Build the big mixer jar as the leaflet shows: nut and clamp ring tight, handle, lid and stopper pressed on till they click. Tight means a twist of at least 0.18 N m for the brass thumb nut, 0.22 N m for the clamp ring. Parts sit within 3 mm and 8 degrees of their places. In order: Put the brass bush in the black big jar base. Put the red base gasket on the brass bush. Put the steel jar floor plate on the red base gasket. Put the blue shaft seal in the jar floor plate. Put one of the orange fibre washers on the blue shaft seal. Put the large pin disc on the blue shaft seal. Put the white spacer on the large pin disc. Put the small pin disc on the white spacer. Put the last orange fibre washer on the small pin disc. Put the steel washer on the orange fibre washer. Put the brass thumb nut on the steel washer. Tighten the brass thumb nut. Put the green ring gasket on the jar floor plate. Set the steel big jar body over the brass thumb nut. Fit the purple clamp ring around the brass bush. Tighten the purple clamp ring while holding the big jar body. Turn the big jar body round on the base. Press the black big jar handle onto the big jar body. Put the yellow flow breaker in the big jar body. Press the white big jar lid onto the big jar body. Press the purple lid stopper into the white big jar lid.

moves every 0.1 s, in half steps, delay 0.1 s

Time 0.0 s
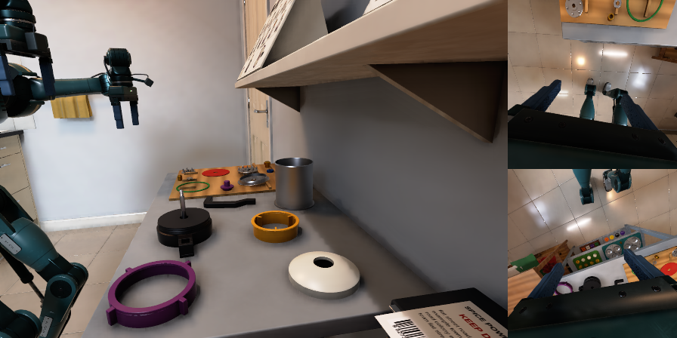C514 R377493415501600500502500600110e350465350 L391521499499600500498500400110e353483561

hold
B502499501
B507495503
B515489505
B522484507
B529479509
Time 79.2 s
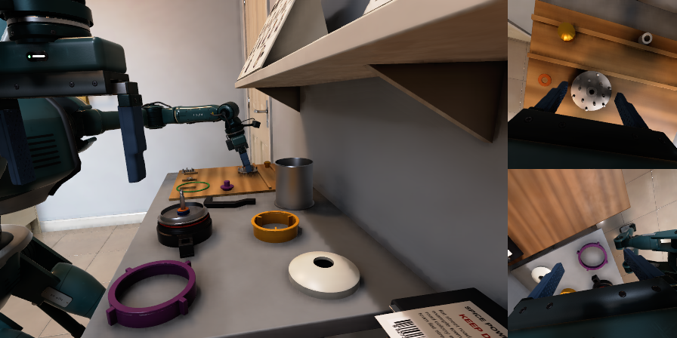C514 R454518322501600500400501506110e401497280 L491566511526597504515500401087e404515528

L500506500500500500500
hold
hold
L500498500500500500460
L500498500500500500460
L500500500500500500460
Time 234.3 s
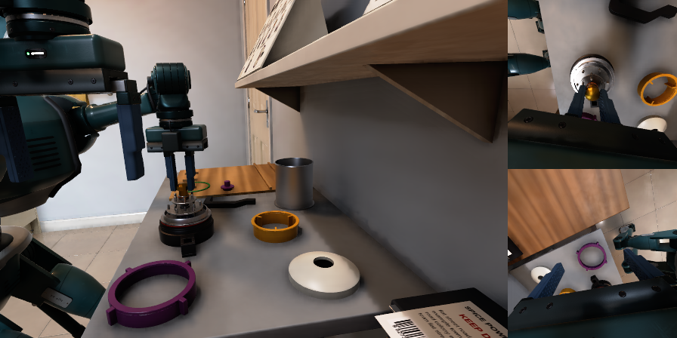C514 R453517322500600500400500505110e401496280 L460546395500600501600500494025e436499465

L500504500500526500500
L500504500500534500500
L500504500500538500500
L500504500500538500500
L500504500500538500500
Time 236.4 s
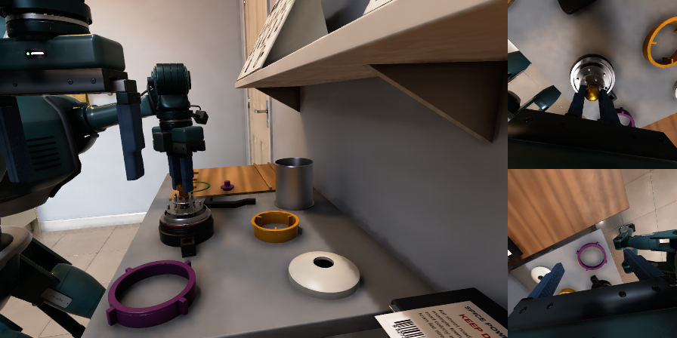C514 R453517322500600500400500505110e401496280 L460546395500600500576500435025e436501465

L500504500500540500500
L500502500500538500500
L500502500502524500500
hold
L500502500500502500500
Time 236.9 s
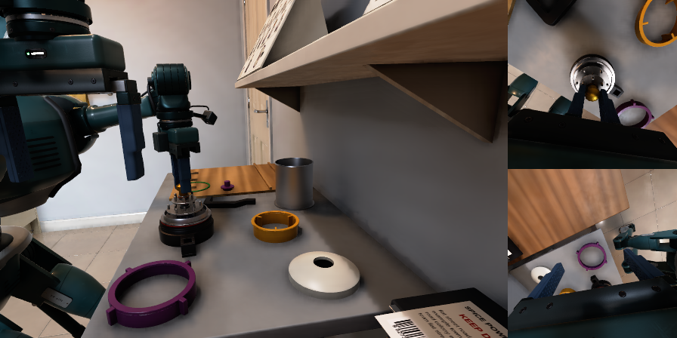C514 R453517322500600500400500505110e401496280 L460546395500600501555501416025e436501465

hold
L500502500500504500500
L500502500500516500500
L500502500500532500500
L500502500500538500500
L500502500500536500500
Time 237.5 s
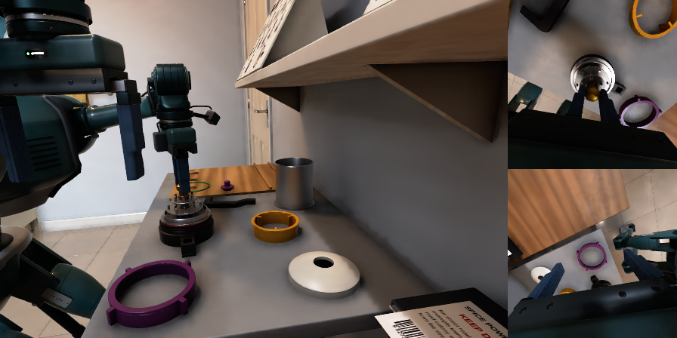C514 R453517322500600500400500505110e401496280 L460546395500600500541501409025e436502465

L500502500500524500500
hold
hold
L500502500500516500500
L500502500500532500500
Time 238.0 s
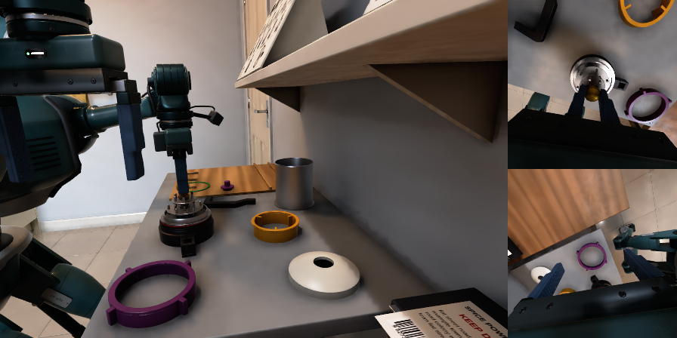C514 R453517322500600500400500505110e401496280 L460546395500600500527500404025e436502465

L500502500500538500500
L500500500500536500500
L500500500500524500500
hold
hold
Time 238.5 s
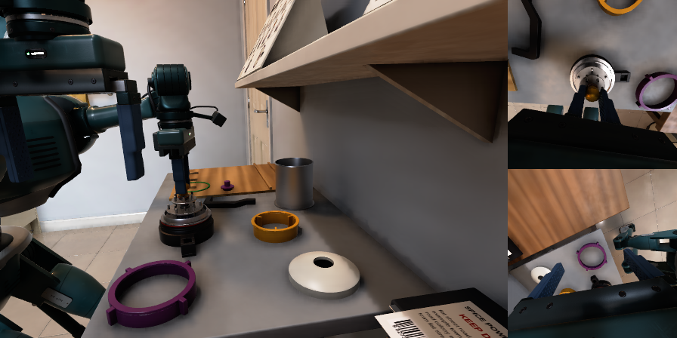C514 R453517322500600500400500505110e401496280 L460546395500600500500500400025e436503465

L500500500500500500515
L500500500500500500513
hold
hold
hold
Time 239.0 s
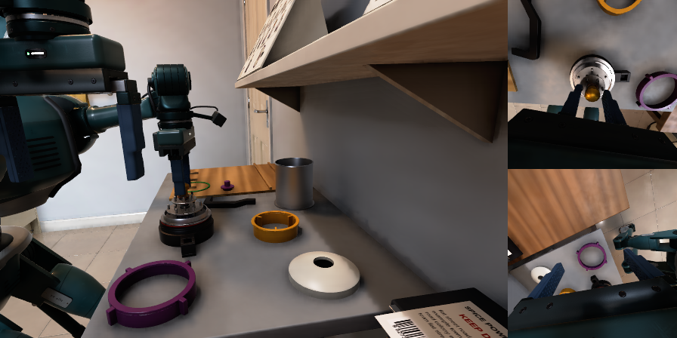C514 R453517322500600500400500505110e401496280 L460546395500600500500500400038e436503465

hold
L500504500500484500492
L500508500500472500500
L500506500500478500500
hold
hold
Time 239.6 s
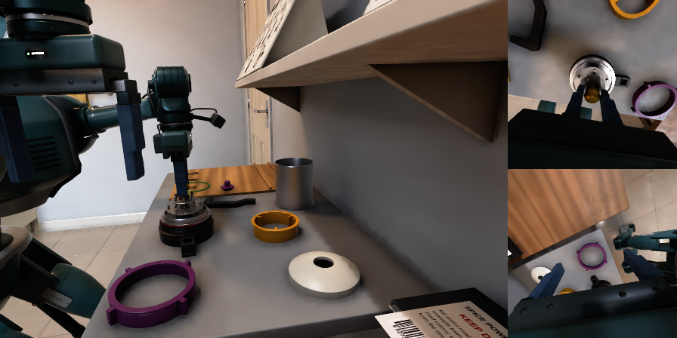C514 R453517322500600500400500505110e401496280 L460547395500600500514500401030e437503465

L500502500
L500504500
L500506500
L500506500
L500508500500498500500
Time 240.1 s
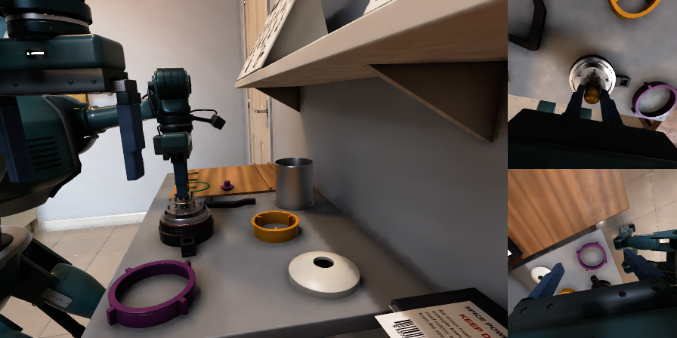C514 R453517322500600500400500505110e401496280 L460548395500600500514500401030e437503465

L500508500500486500500
L500508500500472500500
L500508500500466502500
L500506500500468502470
L498506500500480500500
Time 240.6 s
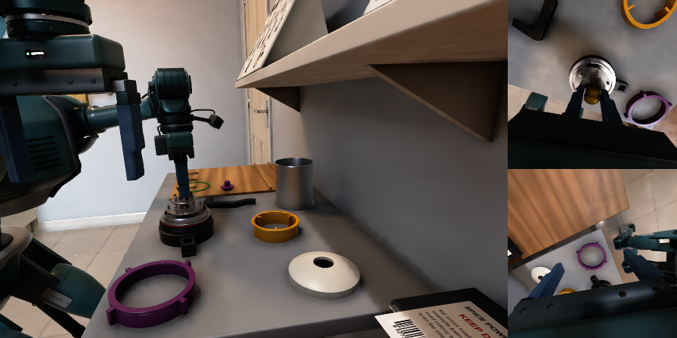C514 R453517322500600500400500505110e401496280 L460548395500600501534501406030e437503465

hold
hold
L498506500500502500500
L498506500500514500500
L498508500500530502500
L498506500500536502500
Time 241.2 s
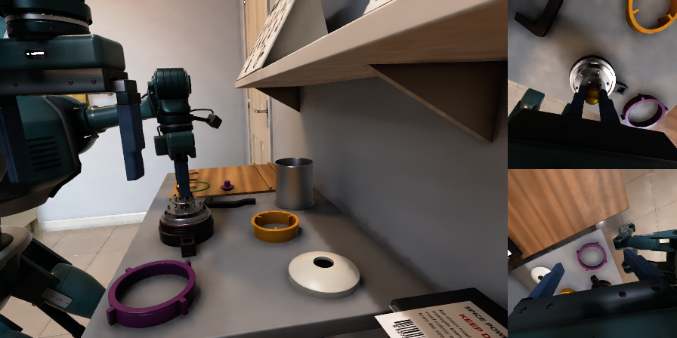C514 R453517322500600500400500505110e401496280 L460548395500600501537501407025e437503465

L498506500500536500500
L498506500500524500500
hold
hold
L500498500500500500514
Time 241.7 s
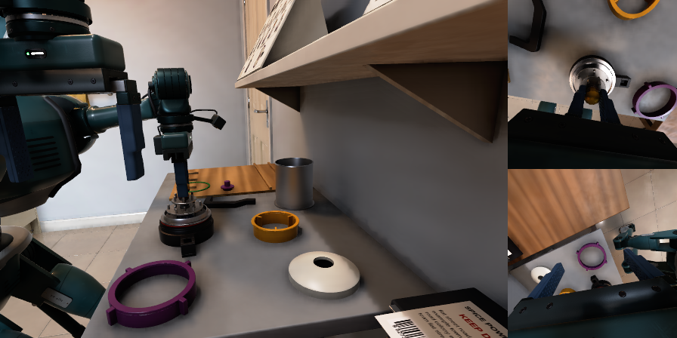C514 R453517322500600500400500505110e401496280 L460548395500600501513501401025e437503465

L498494500500502500513
hold
hold
hold
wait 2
L500478500500498500500
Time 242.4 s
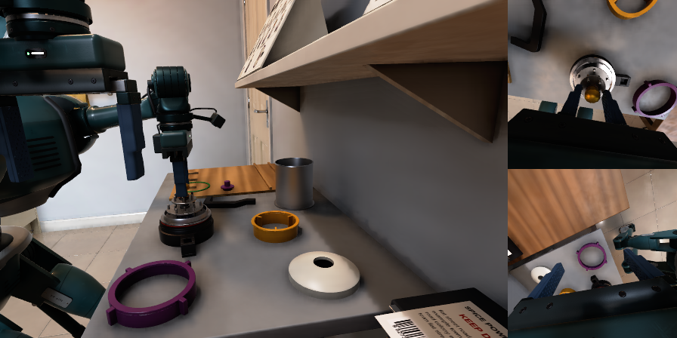C514 R453517322500600500400500505110e401496280 L460547395500600501512501401038e437503465

L500456502
L496458516500494500500
L494472534498488500540
L492486558498484500540
L488498578498484500540
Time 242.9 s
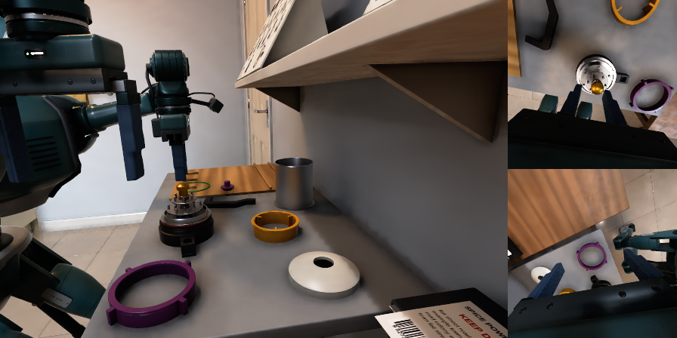C514 R453517322500600500400500505110e401496280 L459539398500600500517500402044e436499468

L486508592498486500540
L484516598500484502540
L484522600500484502539
L484526602500484502500
L484530602500482502500
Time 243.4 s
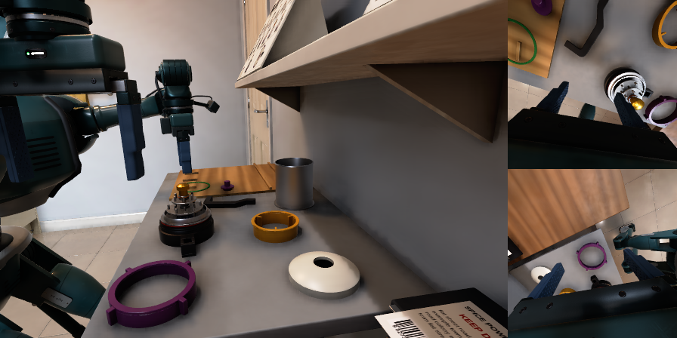C514 R453517322500600500400500505110e401496280 L455542423500600498532498405089e431502494

L484532600502480502500
L484534600502482502500
L484534598502482500500
L482534596502484500500
L484532594502484502500e434512562
